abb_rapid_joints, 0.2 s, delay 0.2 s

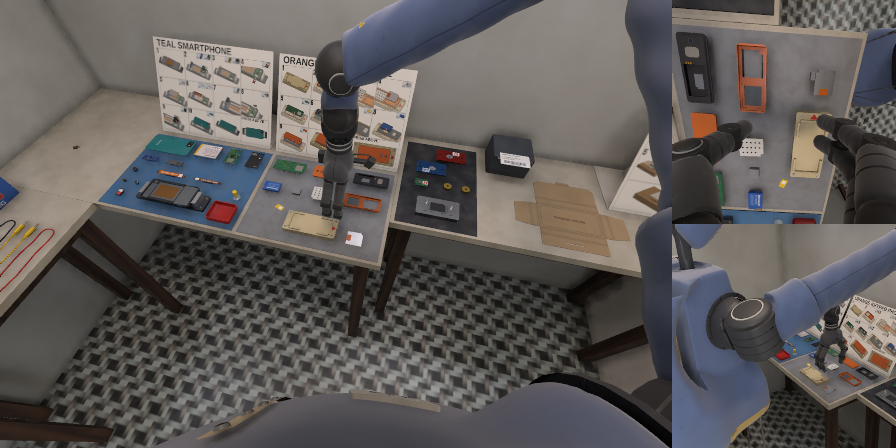R joints 108 20 -126 111 -57 5 15, 679 -48 890, 0 0 -100, -95 30 0, 83, tips 0 -53 177, 15 52 178, -15 52 178. Torso joints 731. Base. Head -4 54. Camera 130 -8 1536, 58 -3 -81, -6 -100 0
MoveAbsJ [107.8,20.1,-126.0,111.3,-56.6,4.9,15.0], vmax, fine, tool0;
g_MoveTo 83.1;
Set_thumb [0.0,-53.4,176.8];
Set_index [15.2,52.2,178.0];
Set_middle [-15.2,52.2,178.0];
Set_torso [730.9];
Set_base [0.0,0.0,0.0];
Set_head [-3.6,54.2];

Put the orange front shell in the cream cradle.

MoveAbsJ [103.8,25.8,-126.7,107.5,-57.1,2.6,6.1], vmax, fine, tool0;
g_MoveTo 57.9;
Set_thumb [0.0,-41.5,167.8];
Set_index [15.2,37.5,165.7];
Set_middle [-15.2,37.5,165.7];
Set_torso [731.7];
Set_base [0.1,0.0,0.0];
